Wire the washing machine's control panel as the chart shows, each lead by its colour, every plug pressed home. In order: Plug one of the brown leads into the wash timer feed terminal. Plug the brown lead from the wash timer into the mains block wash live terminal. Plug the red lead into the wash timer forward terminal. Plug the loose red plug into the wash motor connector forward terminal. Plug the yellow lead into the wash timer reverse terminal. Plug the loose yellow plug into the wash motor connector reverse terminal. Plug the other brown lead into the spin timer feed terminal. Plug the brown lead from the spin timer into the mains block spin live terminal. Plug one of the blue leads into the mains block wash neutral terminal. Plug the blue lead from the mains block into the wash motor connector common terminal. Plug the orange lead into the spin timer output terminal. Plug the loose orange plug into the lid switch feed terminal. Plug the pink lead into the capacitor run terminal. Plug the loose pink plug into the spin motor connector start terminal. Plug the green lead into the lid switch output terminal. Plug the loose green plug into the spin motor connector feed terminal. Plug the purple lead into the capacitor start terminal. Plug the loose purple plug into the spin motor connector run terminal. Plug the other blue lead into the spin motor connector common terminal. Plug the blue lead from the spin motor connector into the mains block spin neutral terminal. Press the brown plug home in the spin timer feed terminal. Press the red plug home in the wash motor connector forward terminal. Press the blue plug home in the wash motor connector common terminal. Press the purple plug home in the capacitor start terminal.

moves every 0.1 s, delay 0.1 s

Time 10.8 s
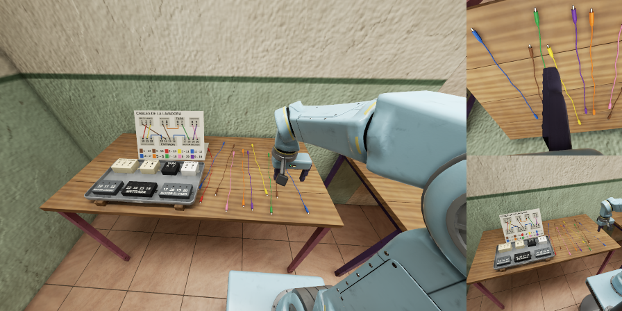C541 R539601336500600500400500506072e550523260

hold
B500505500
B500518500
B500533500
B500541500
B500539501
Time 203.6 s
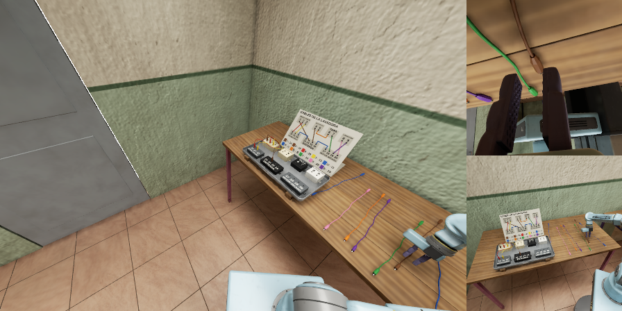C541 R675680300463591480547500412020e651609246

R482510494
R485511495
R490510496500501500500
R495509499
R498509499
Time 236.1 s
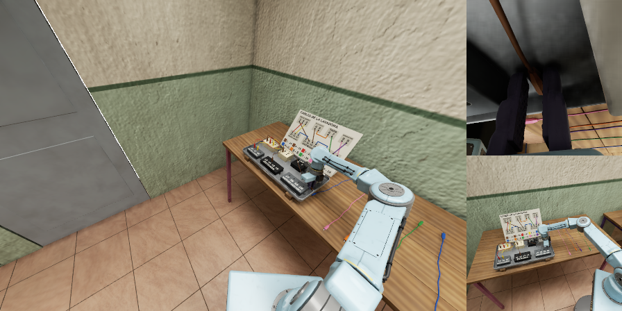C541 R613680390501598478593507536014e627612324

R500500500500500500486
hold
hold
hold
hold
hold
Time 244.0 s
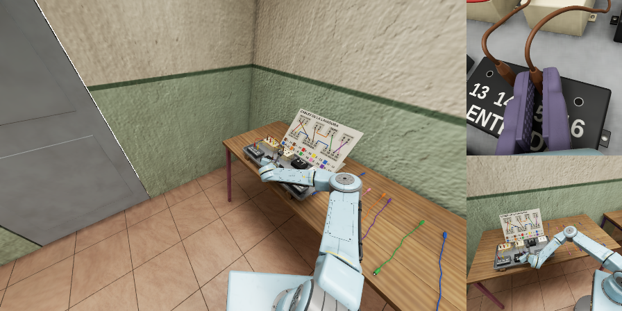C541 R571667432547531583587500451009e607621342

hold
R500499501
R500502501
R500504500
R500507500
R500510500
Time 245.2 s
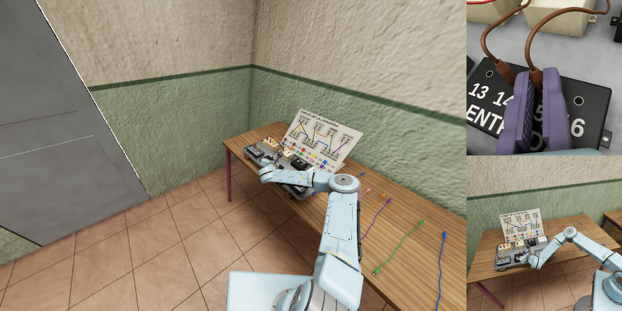C541 R571668433547528584587500451009e607623343

R500501500
R500498500
R500497500
hold
hold
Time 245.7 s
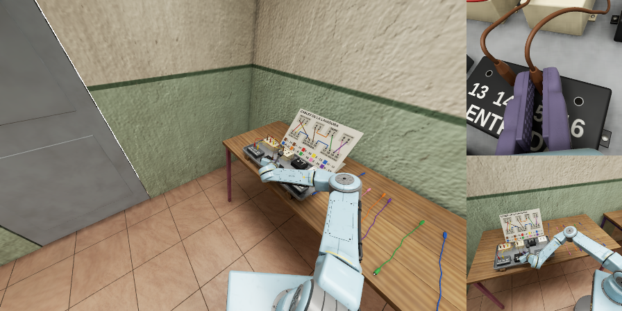C541 R571668432547531583587500451009e607622342

R500499500500500500514
R500500499500500500507
R501500499
R501502498
R500501496
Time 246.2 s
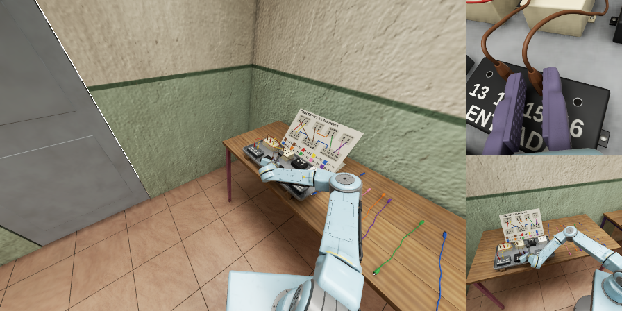C541 R572667432547531583587500451016e607621342

R497499492
R494495488
R492490485
R490484483
R489482483e504493497
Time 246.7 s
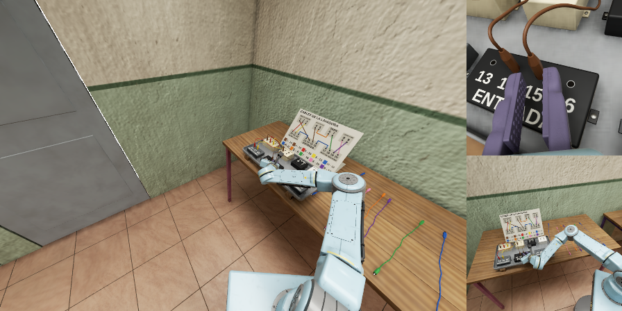C541 R569664426546531583587500451016e609620341

R492488489
R497496496
R500500500
hold
R501499499500500500504
R501491495497500502500
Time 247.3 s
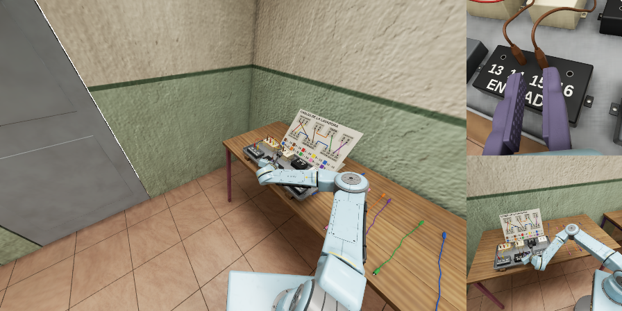C541 R566661422546531583587500451016e609619341

R502481490494501504500
R504470483490502506500
R506465478486503508500e511462484
R515474470487503507500e518469477
R523490463490502506500e526479470
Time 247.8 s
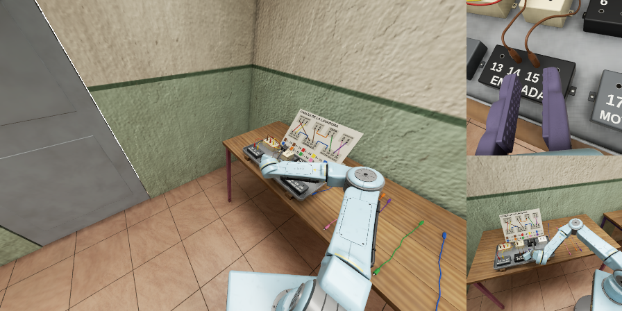C541 R568649415545546576586500449020e613606336

R529499459492502506500e530485465
R530498458493502505500e530486463
R530499457492502505500e530488460
R530499457492501505500e528489457
R529499459492501505500e526492456
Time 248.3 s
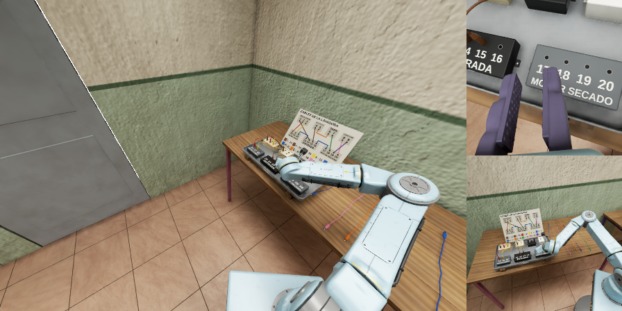C541 R583645393542562566584500446020e629597317

R528500459492502505500e524494455
R529500459493502505500e522495453
R530498460493502505500e521496450
R531498458492502505500e519498447
R530499458492501505500e516500445
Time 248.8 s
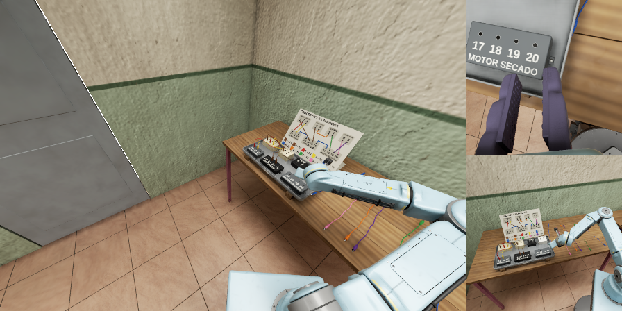C541 R599644371537574556583501444020e642593291

R530498458493501505500e513501443
R530498458493502505500e510503443
R530500459492502505500e506505445
R530503459491501506500e504507446
R529505458490501507500e501509448
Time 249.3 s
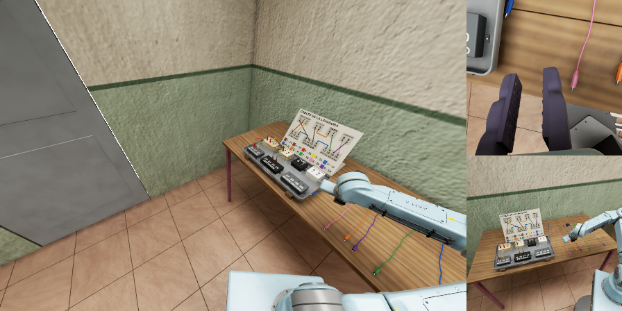C541 R615643348531584544581500442020e648594261

R527506458490501507500e498509451
R526507457490501507500e495508453
R526506457490502508500e493506456
R527507458490502508500e492506459
R527508458490501507500e490505462
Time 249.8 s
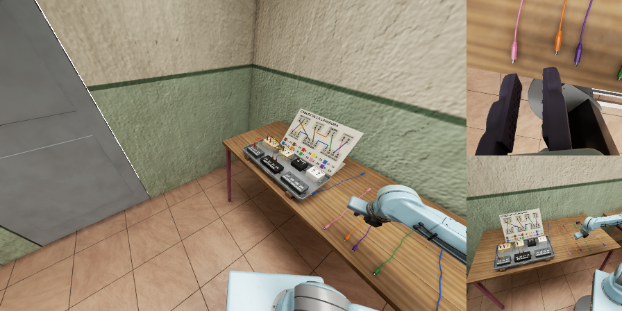C541 R630646325520594527580501440020e647599234

R527509457490501507500e489504465
R527508456490501507500e488503468
R527507457490501507500e488501472
R527507458490501508500e489500477
R528507458489501507500e490498481
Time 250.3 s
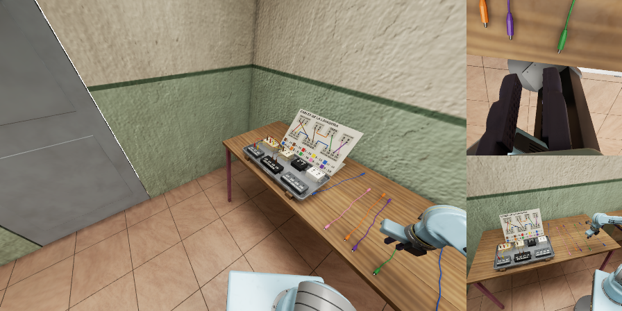C541 R644651301506599509579501439020e641602215

R528508459490501507500e491497486
R530514463490502508500e496501492
R532521468490503508500e502507500
R532526472490503508500e505510505
R531527473490503508500e507511508
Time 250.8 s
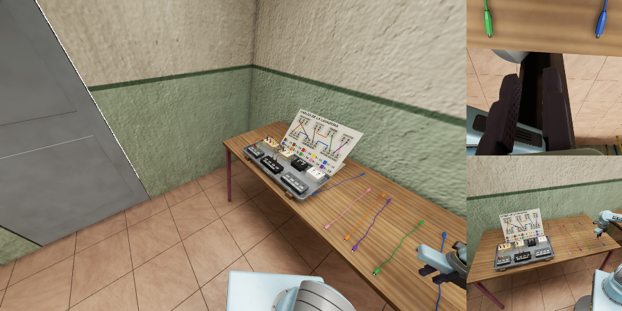C541 R660658280491599491577501437020e638604208

R531526473490503507500e508512511
R529525475490503507500e508512512
R519523483e507514508
R508521493498500501500e504515502
R501517498e502514499
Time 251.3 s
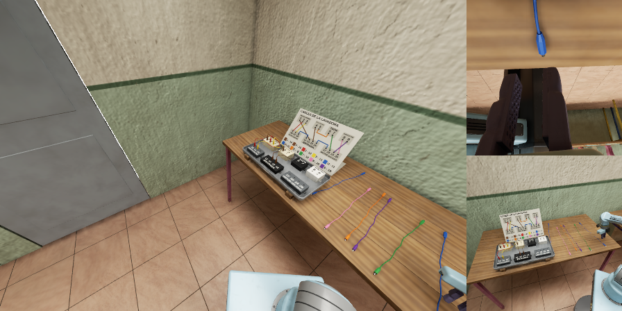C541 R675671267478595476574501433020e641610212

R501512499e501511499
R501506499
R500502500
hold
hold
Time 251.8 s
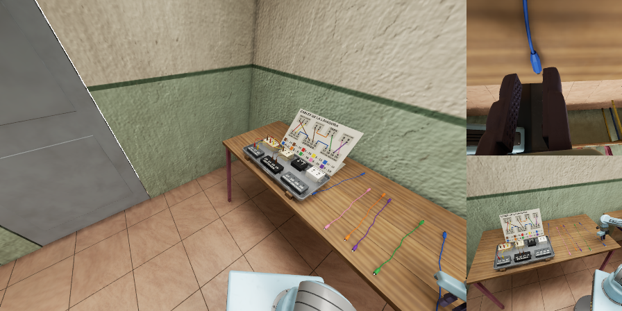C541 R676677266478594476574500433020e642615212

R496503497500502500497
R492507494499504500500
R487512490499506501500
R485514489499507501500
R488513491500506501500e494510488
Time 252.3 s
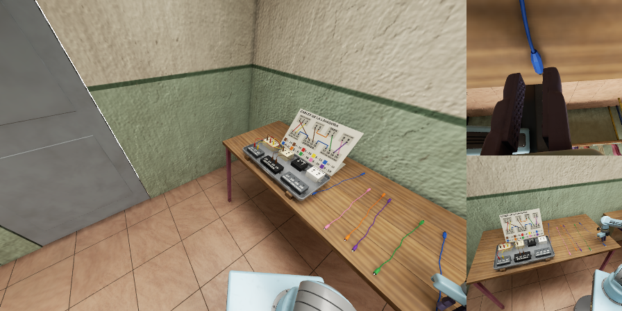C541 R673680264476594476570500429017e641615209

R494511495
R498510498500501500500
R499508500
R499506501
R500504500
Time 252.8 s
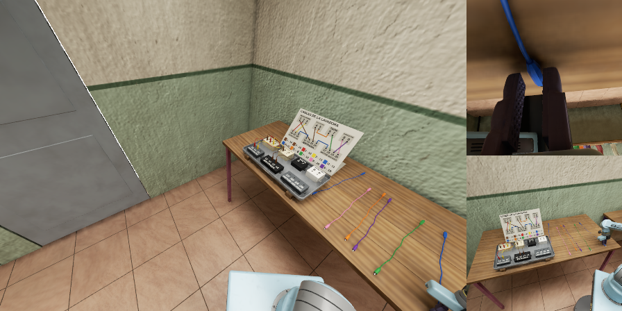C541 R669685261474594477566500425017e639619206

hold
R500501500
hold
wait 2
R499500500500500500483
hold
